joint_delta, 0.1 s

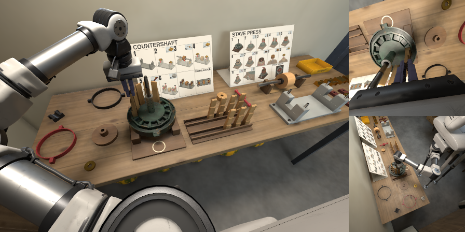R joints -59 106 76 107 71 99 129, 695 25 1057, 0 1 -100, 0 100 1, 7. Torso joints 629. Base. Camera 245 -20 1417, 63 -17 -76, -26 -96 0

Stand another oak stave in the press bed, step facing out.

R497499513507504487500493 B500500500
